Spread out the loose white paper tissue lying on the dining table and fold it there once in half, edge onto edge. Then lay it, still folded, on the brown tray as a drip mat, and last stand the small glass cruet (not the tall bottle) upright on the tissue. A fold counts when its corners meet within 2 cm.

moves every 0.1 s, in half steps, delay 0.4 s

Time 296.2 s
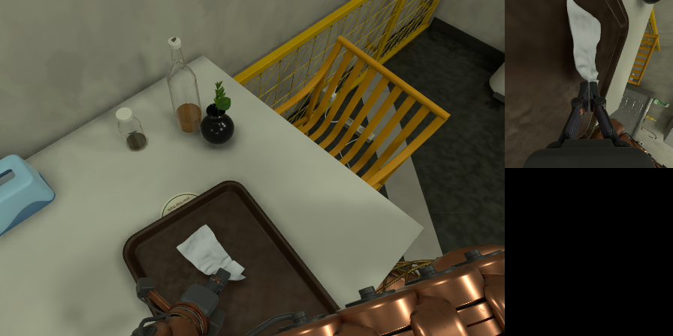C559 R490666287533569564531428562002e517589249

R503518492499500502500
R502516494
R502510494
R501506496
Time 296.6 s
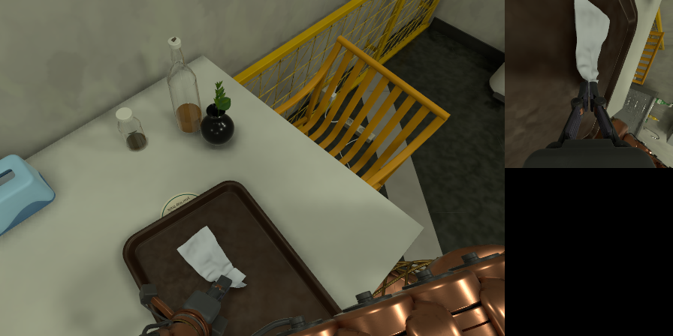C559 R491670285533570563532429563002e517590248

hold
hold
hold
R500500500500500500516
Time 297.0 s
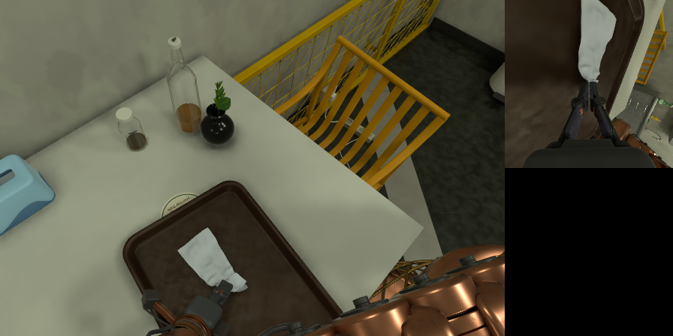C559 R491673284532571563532429563002e517592247

hold
hold
hold
hold
hold
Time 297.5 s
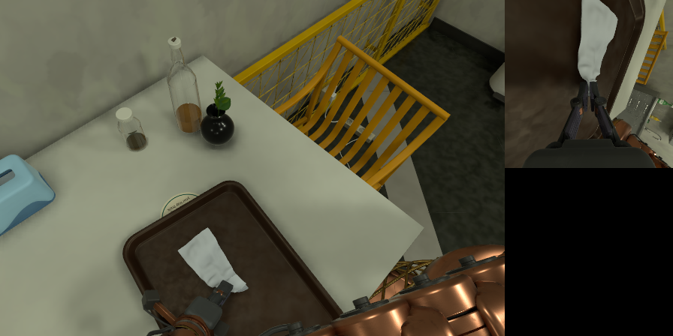C559 R491673283532571563532429563005e517592247

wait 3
R500500497
R496498492
R494494488
R495492486
R495490486
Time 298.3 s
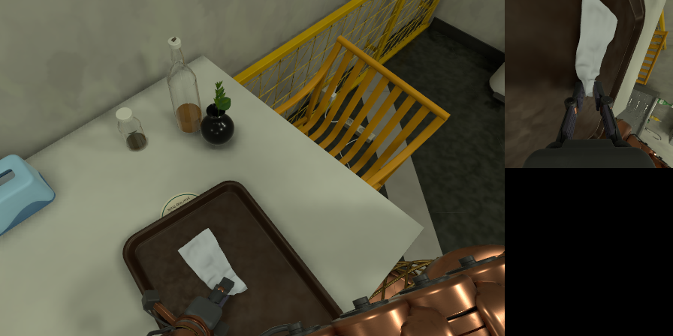C559 R491673283532571563532429563018e517592247

R492490487
R492490487
R494488488
R495486489
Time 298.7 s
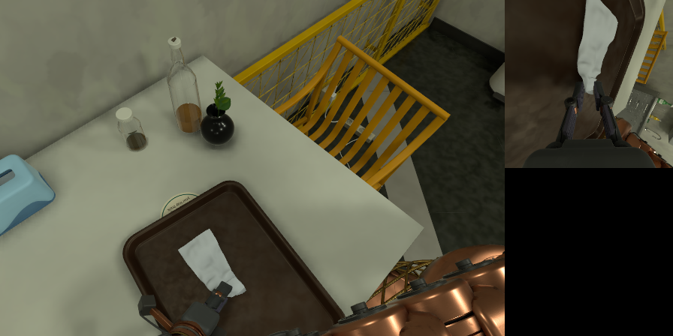C559 R490672281532571563532429563018e517593246

R496488492
R496492495
R498496496
hold
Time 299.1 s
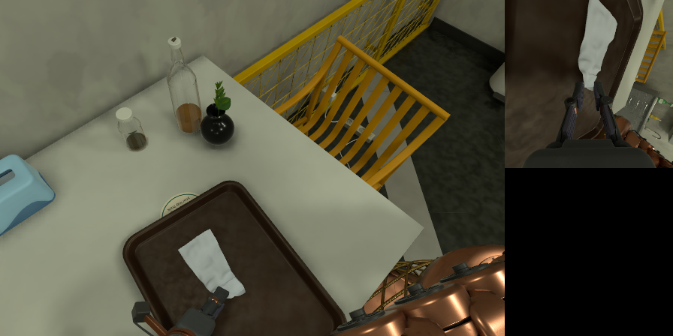C559 R489669278532571563532429563018e517593244

hold
hold
hold
R500490503497500500532
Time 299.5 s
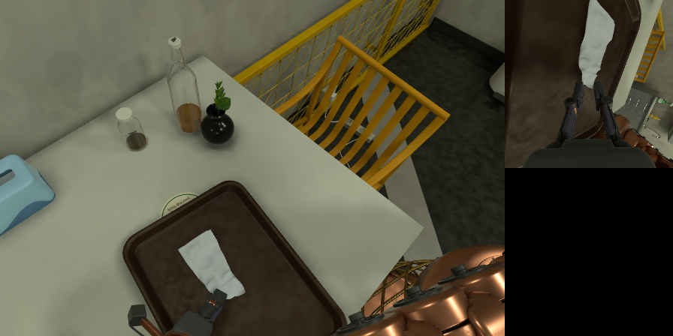C559 R488668277532571563532429563018e517593244

R499480504493498503500
R500470507488496506500
R501470513484492508500
R499480519481490513500
R499488522478490516500
R502498524478490516500
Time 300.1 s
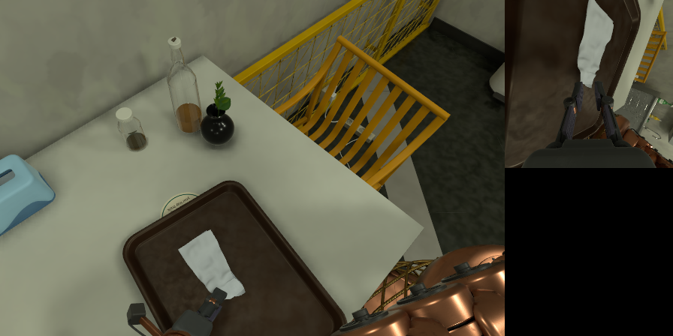C559 R488666277531572561532431565023e517590244

R502498524480488518500
R503498530479488519500
R507496535477488518500
R508500540478488516500
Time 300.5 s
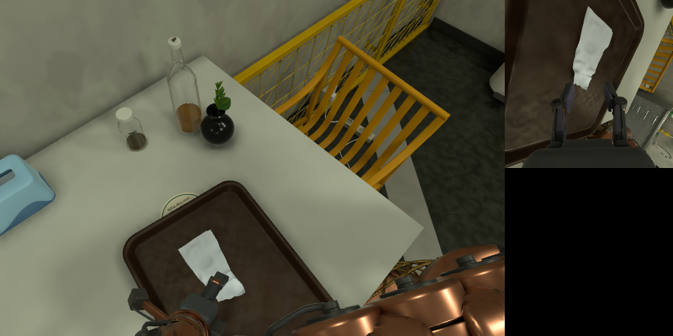C559 R488662281521582553533443575050e523577251

R506500543477488518500
R508502547477490518500
R507498549477490518500e540474598
R507498549479490515500
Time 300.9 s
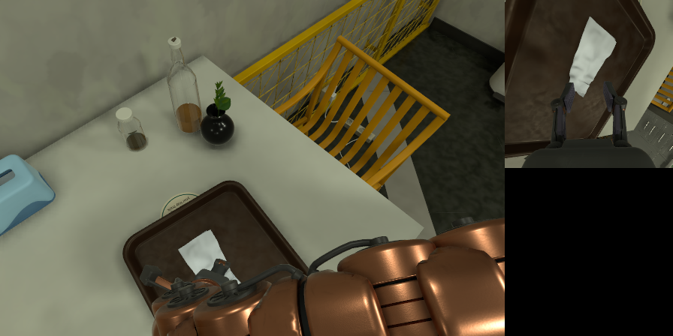C559 R489662287506591541532459585050e531567262

R509498549482490514500
R506498536487492511500
R504498522491496506500
R500500510496498502500
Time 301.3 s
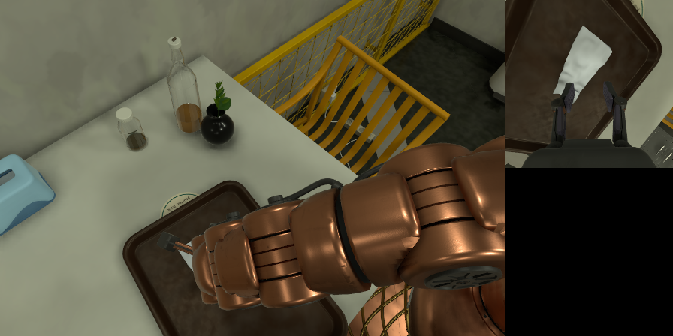C559 R490662297491596526529478593050e539560280

hold
hold
hold
R501500496498504499480
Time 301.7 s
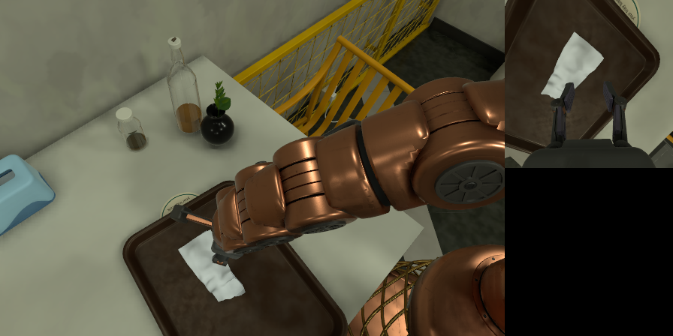C559 R491662304483597515525489596050e544558294

R501500488497510498500
R502500480494518498500
R501502471492524497500
R502502467491528496500
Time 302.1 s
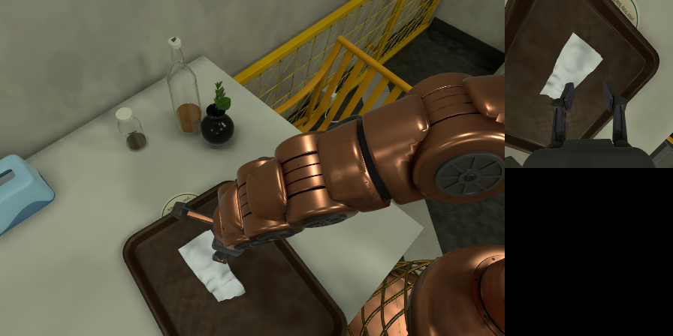C559 R491662305483597515525490596050e545558295

R501504464492530494500
R505504466492532494500
R506506467491532496500
R505506469489532495500
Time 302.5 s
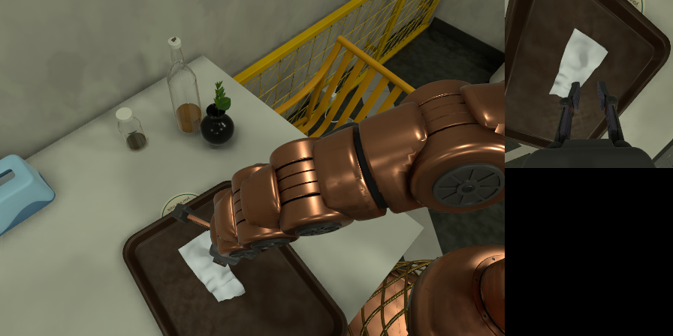C559 R491662300487598512538494592030e543558293

R505506469489532495500
R505508469489532495500
R507508470491530496500
R503514475494530495500
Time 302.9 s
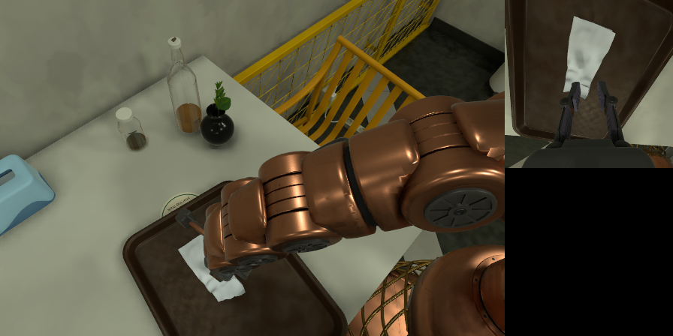C559 R492663293493599508559497581030e541559288

R502520480494528495500
R502522484494522498500
R500518490497514500500
R501510496
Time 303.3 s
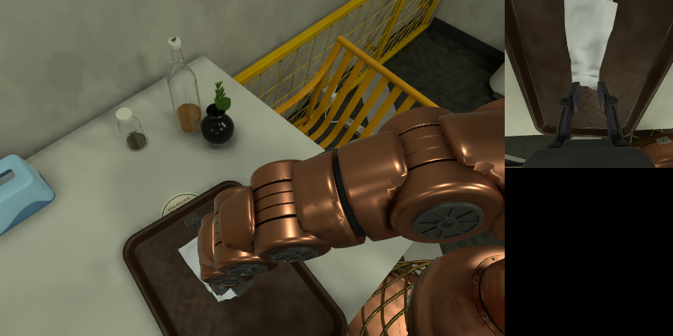C559 R493665286498600503576500565030e538561287

hold
hold
R500500500
hold
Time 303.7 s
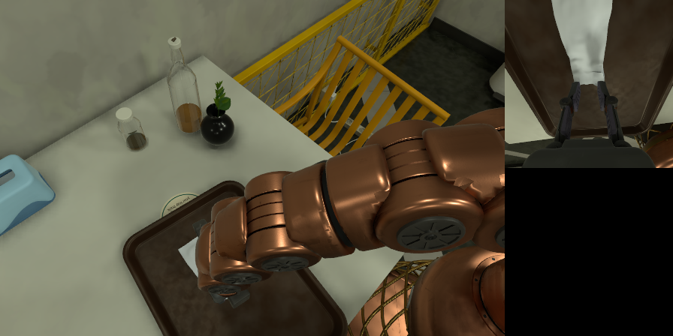C559 R494669283500600500584500554030e536563285

R500502500
R500504500
R500508500
R500514500
R500516500
R501516498
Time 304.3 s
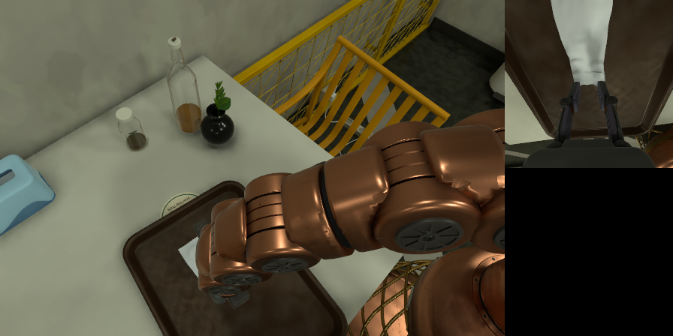C559 R494670283500600500584500554030e536564285

R500516497
R498518499
R498516499
R498510499
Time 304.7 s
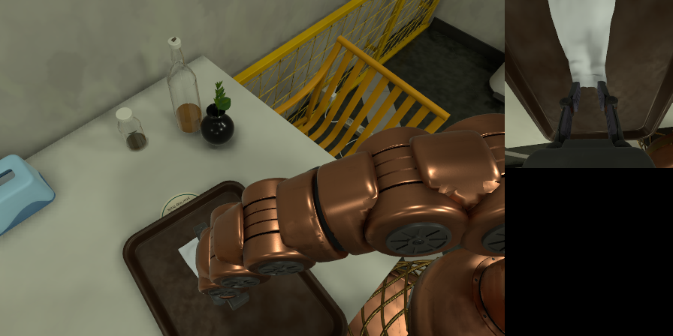C559 R494673283500600500584500554030e535566285

R498506499
hold
hold
hold
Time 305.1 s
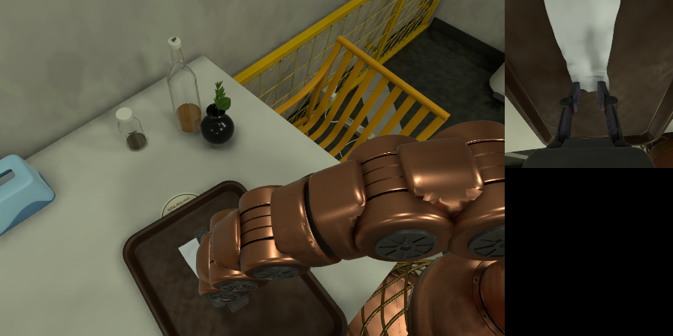C559 R493676283500600500584500554030e534568285

hold
R500502500
R502504501
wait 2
R500500500
R500498500
R500494500
R500492500
R500488500
R500486500
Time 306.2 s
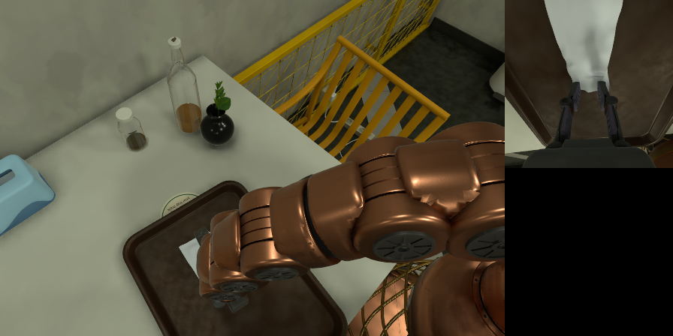C559 R493677283500600500584500554030e533569284

R500482500
R500480500
R503476500
R503474500
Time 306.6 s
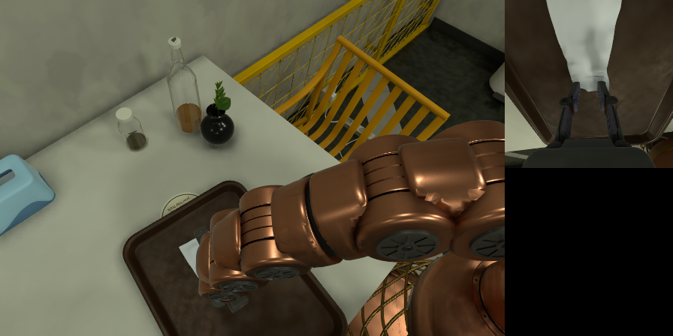C559 R493675283500600500584500554030e534568284

R502474501
R500478503
R499486502
hold
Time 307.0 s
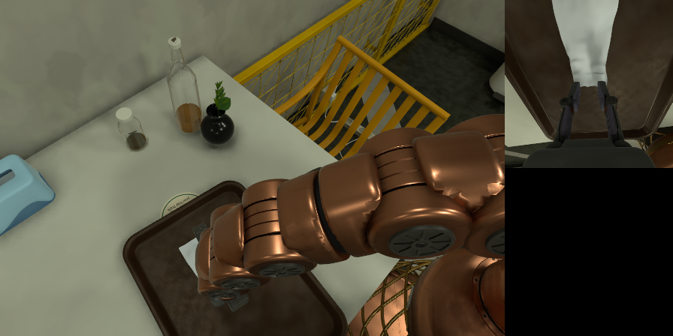C559 R493671282499600500584501554030e535565284

hold
hold
R500494507500496500530
R500488517502490501500
